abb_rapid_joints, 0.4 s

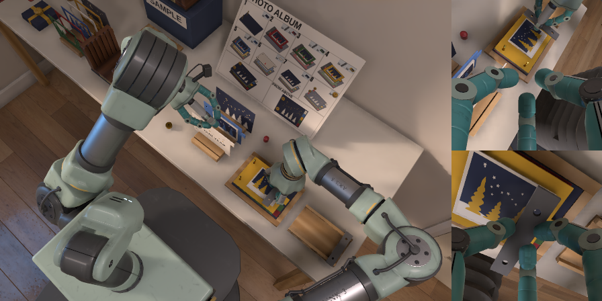R joints 103 28 -105 113 -108 90 -34, 434 -91 874, -2 4 -100, -1 -100 -4, 19, tips 0 -21 147, 14 8 144, -13 9 144. L joints 146 -16 143 127 44 104 140, 408 139 1035, 17 -72 -67, -38 -67 63, 19, tips 0 18 147, 15 -9 147, -15 -9 147. Torso joints 278. Base. Camera 84 -161 1802, 33 26 -91, 65 -76 2
T_ROB_R: MoveAbsJ [102.5,28.4,-104.9,112.9,-108.5,90.3,-34.1], vmax, fine, tool0;
T_ROB_R: g_MoveTo 19.0;
T_ROB_R: Set_thumb [0.0,-21.0,146.6];
T_ROB_R: Set_index [13.6,8.3,144.1];
T_ROB_R: Set_middle [-12.9,8.8,143.9];
T_ROB_L: MoveAbsJ [145.6,-16.4,142.8,127.2,44.0,103.7,139.8], vmax, fine, tool0;
T_ROB_L: g_MoveTo 19.3;
T_ROB_L: Set_thumb [0.0,17.7,146.8];
T_ROB_L: Set_index [15.4,-8.8,146.6];
T_ROB_L: Set_middle [-15.3,-8.7,146.7];
Set_torso [278.1];
Set_base [0.0,0.0,0.0];

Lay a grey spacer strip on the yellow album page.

T_ROB_R: MoveAbsJ [100.6,17.3,-102.3,105.2,-107.3,90.4,-30.6], vmax, fine, tool0;
T_ROB_R: g_MoveTo 4.0;
T_ROB_R: Set_thumb [0.0,-8.3,141.1];
T_ROB_R: Set_index [14.1,-0.2,142.1];
T_ROB_R: Set_middle [-13.9,1.1,142.3];
T_ROB_L: g_MoveTo 19.7;
T_ROB_L: Set_thumb [0.0,17.8,146.9];
T_ROB_L: Set_index [15.6,-9.0,146.8];
T_ROB_L: Set_middle [-15.6,-9.0,146.8];
